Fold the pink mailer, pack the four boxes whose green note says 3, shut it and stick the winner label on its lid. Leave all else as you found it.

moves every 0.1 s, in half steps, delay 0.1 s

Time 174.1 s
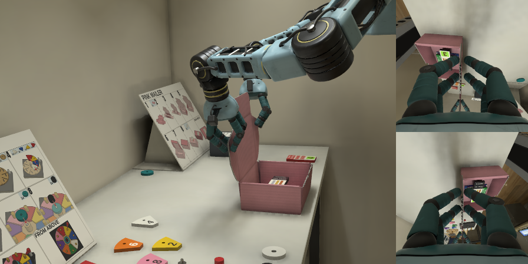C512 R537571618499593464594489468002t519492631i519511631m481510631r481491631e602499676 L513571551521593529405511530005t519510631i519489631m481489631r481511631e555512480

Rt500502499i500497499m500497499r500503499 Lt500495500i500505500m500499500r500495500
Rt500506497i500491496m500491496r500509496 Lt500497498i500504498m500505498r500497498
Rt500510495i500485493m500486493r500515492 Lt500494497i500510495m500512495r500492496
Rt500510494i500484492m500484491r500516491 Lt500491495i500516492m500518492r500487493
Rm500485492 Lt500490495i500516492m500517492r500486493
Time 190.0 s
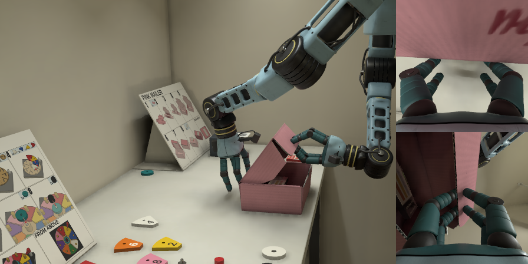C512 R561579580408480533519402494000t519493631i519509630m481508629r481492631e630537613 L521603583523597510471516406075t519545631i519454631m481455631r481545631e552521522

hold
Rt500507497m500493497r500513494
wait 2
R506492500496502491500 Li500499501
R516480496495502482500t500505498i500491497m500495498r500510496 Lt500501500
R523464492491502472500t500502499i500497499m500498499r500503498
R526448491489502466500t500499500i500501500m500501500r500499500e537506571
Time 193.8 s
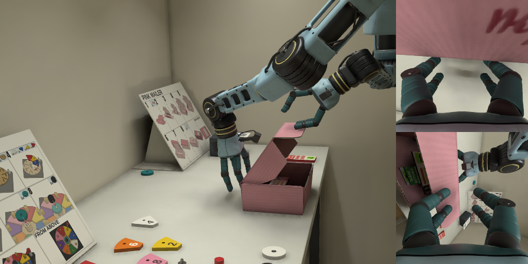C512 R559560579425561526443420519040t519472631i519528631m481528631r481472631e642538628 L521603582523597510472516405075t519545631i519454632m481455631r481545631e552521521

R504534499494500484500
R502534501494500486500r500499500e494500500
R500536500496500486500
R498536499496500491500
R498536501498500493500
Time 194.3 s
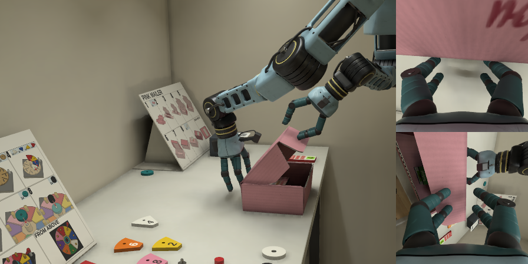C512 R560568578433570523434429523039t519473631i519528631m481528631r481473631e642538627 L521603582523597510472516405075t519545631i519454632m481455631r481545631e552521521

R498536501 L502500499
R495536503
R497536503501500502500t500498500
R499536502501500504500
R504534501502500507500
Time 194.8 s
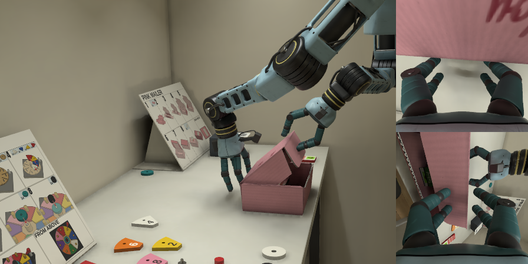C512 R559576579435572522432431523039t519472631i519528631m481528631r481472631e641538627 L521603582523597510472516405075t519546631i519454632m481455631r481545631e552521521

R509532498502500507500i500499500r500501500
R511532499502500507500t500506499i500491498m500491498r500509498 Li500500499
R511532497502500507500t500512497i500481495m500481495r500519495
R511534497t500517495i500474491m500474491r500526491 Lt500500499
R512532495t500510497i500483494m500483494r500518494
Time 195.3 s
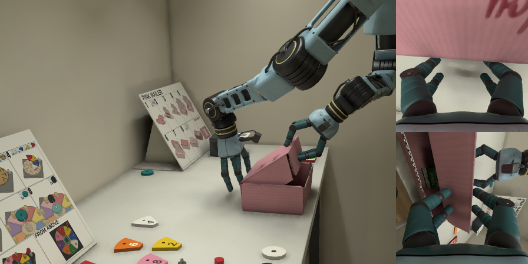C512 R561583578432569524435428522032t519476630i519523630m481523630r481476630e642538627 L521603582523597510472516405075t518545631i519454631m481455631r481545631e552521521

R514530496498498493500t500500501i500496499m500496499r500505499
R513526498494498484500t500496502i500502501m500502501r500499501
R509520498490500476500t500499500i500501500m500501500e491500502
R502512499489500472500t500501499r500501500 Lt500500501
R498508499490500470500r500502499 Li500500501
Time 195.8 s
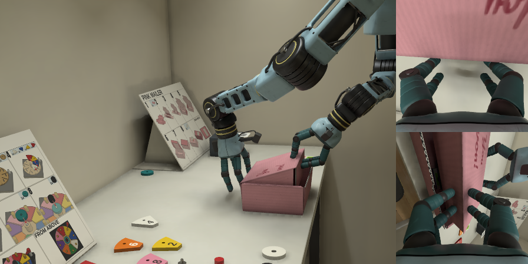C512 R563590577436574522430433524022t519480629i519518629m481518629r481481629e643538626 L521603582523597510472516405075t518545630i519454631m481455631r481545631e552521521

R498506499491500468500t500501499i500499499m500499499r500501499
R500506500489500468500t500499500i500501500m500501500r500499499
R504506499489500468500t500495501i500507501m500506501r500495500
R510506495489500468500t500487502i500515502m500515502r500488501
R519508493490500470500t500490501i500514502r500491501
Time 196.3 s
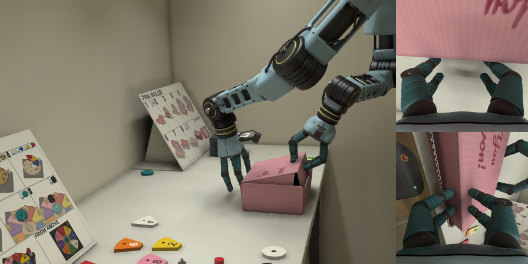C512 R564591577455588515417453529026t519478629i519520629m481520628r481478629e640538625 L521603582523597510472516405075t518546631i519454631m481455631r481545631e552521521

R523516492494500484500t500489501i500520501m500520501r500488501
R525524493500500500500i500518501m500518501r500491501
R525532493505500512500t500495501i500514500m500514500 Lt501500500
R523534494505498518500i500508500
R516536496507498519500i500503500m500503500
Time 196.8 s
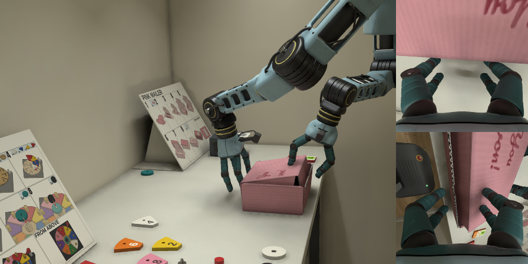C512 R568595575464592513413461530066t519463631i519545631m481545631r481464631e641538623 L521603582523597510472516405075t519546631i519454631m481455631r481545631e552521521

R511534499505500518500i500499500m500499501 L502498501i500500499
R507522498503500511500i500495501m500496501 L499496502
R507504498502500507500i500493501m500493501 L497488503
R509474498i500491501m500491501 L493458504t499500500
R511450499i500490500m500490501e507500510 L490426505
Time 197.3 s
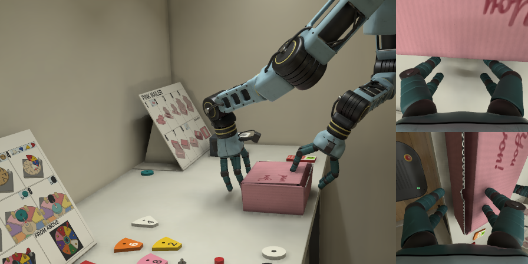C512 R570601575453587516418451528069t519462631i519548631m481548631r481463631e643538624 L521603582523597510472516405075t519546631i519454631m481455631r481545631e552521521

R509446498m500493500 L495404503
R505462497 L501400498
R502480499i500499500 L505420497
L506450500
L504476501
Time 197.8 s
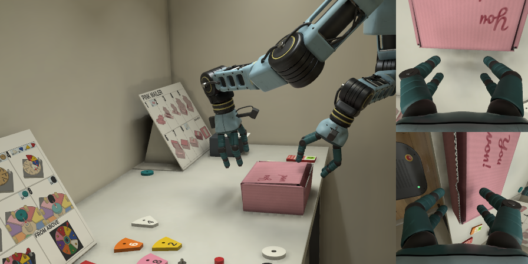C512 R571592575453587516418450528060t519462631i519538631m481538631r481463631e645538625 L520585582522597510472516405075t518546631i519454631m481455631r481546631e549518514

hold
L502496501
hold
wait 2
R500494521500500506500t500501500i500499500m500499500r500501500
R497490545503500511500t500505499i500492499m500492499r500508499
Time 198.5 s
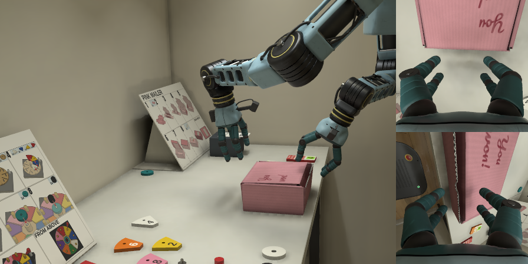C512 R571592575453587516418450528060t519462631i519538631m481538631r481463631e645538625 L520582583523597510472516405075t518546631i519454631m481455631r481546631e548518513

R492484577506500521500t500504500i500496500m500496500r500504500
R488478599509500526500t500507499i500490499m500490499r500510499
R485474614510500530500t500503500i500498500m500498500r500501500
R484472618510498530500t500507500i500490499m500490499r500510499e523472598
R485470623510498530500t500503501i500498501m500498501r500502501e523464600
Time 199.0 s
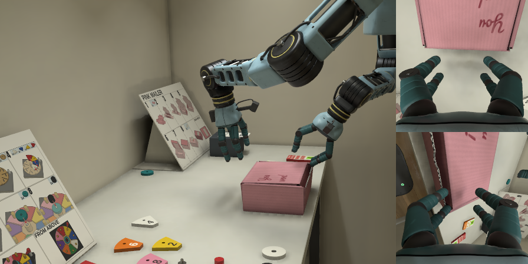C512 R569588591441578520426438525046t519469630i519530630m481530631r481470630e649536638 L520582583523597510472516405075t518546631i519454631m481455631r481546631e548518513

R489470624512500531500t500506499i500490499m500490498r500510499e524456597 Lt500496500i500506501m500504500r500495500
R488470619512500531500t500500501i500501501m500502501r500498501 L509496498498500501500
R489472609511500528500t500499500 L520490495495500503500t500490500i500511500m500510500r500490500
R490478583508500523500 L542482493490500507500t500488500i500512500m500512500r500488500
R493486554506500516500m500502500 L561474491484502512500t500488500i500512500m500512500r500488500
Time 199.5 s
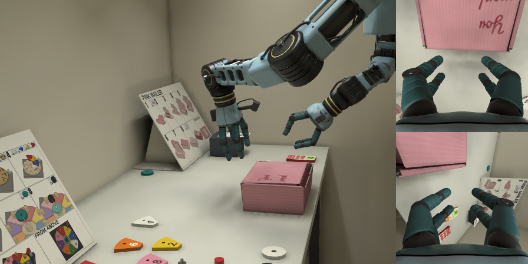C512 R565582617426562524441422520037t519473631i519526631m481526631r481474631e655526658 L521582583522597509472515405064t518540631i519460631m481459631r481540631e548518513

R497492526 L569472491483502514500t500488500i500512500m500512500r500488500
R500496513 L565474490484502512500t500488500i500512500m500512500r500488500
L550480494488502507500t500492500i500511500m500512500r500488500
L534488497491502504500t500493498i500511497m500511497r500489497
R501500498 L517494499t500496500i500504500m500505500r500496500
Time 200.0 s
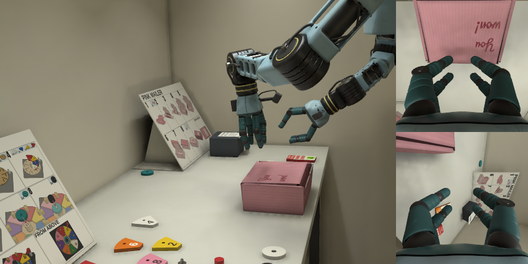C512 R564580625421556525447417518039t519472631i519527631m481528631r481472631e656523663 L534576581513599498470502404027t518522631i519478631m481477631r481523631e550520509

Lt500493498i500510497m500510497r500490497
Lt500487495i500519492m500519492r500481492
Lt500501501i500498501m500498501r500502501
hold
hold
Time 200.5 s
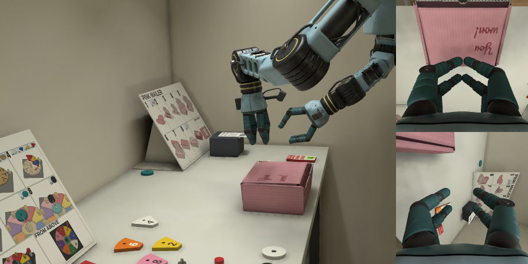C512 R564580625421556526447417518040t519472631i519527631m481528631r481472631e656523663 L536576581513599496470500405001t518511628i519493627m481492627r481507627e550520510

R495498503499500502500
R480498513500500506500e501502498
R459496528499498512500e504506493
R438494549499498516500e509508484 Le494496500
R425490572498496520500e514508479
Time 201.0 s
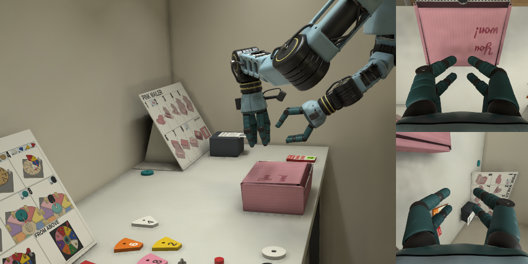C512 R561580627420554525449416518040t519472631i519527631m481528631r481472631e656523662 L536576581513599496470500405019t518518631i519483631m481482631r481518631e550520510

R422490602502496521500e519508476
R432492632504496522500e524508474
R454494657505498518500e527506470
R486500677506498514500e532504468
R520506687508500509500e535502466
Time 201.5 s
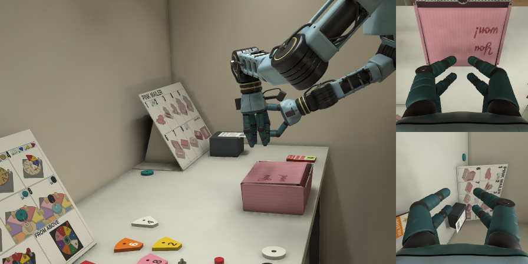C512 R545578650412541524462409516040t519472631i519527631m481528631r481472631e660525657 L535576581513599496470500405019t518518631i519483631m481482631r481518631e550519510

R554514687508500502500e537500467
R579516671507502498500
R594516648504504495500
R596514620504504493500
R583510587502504494500e520496481
